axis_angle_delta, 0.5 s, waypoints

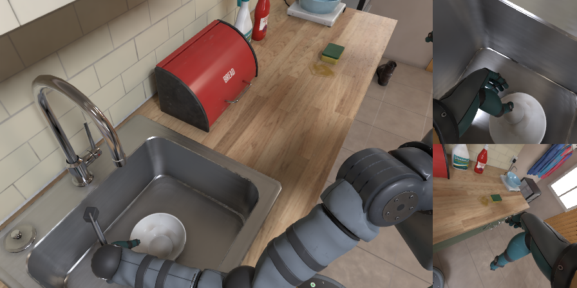R 384 -218 1192, 0 1 -100, 98 -18 -1, 96, tips 15 -12 123, 21 106 124, 4 106 125, -13 107 122, -28 104 102. L 235 607 817, 49 -48 -72, 1 -83 56, 35, tips 15 -22 124, 21 -72 125, 4 -72 125, -12 -73 121, -28 -75 109. Camera -115 477 1582, 63 -17 -76, -24 -97 2

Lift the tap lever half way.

right position: 0.0 0.0 0.0; rotation: -0.02 -0.14 0.99 0.5
left position: 4.1 0.7 3.2; rotation: -0.86 0.41 -0.30 0.6; gripper: 3.5; thumb: 0.0 0.0 0.0; index: 0.0 0.0 0.0; middle: 0.0 0.0 0.0; ring: 0.0 0.0 0.0; little: 0.0 0.0 0.0
